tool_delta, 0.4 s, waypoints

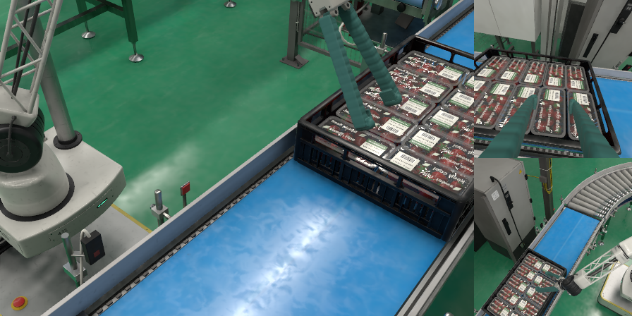R 332 756 983, 44 79 -43, -64 -6 -76, 115. Camera 856, -1 68 73, 100 1 0

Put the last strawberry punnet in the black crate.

R531500460500500501540
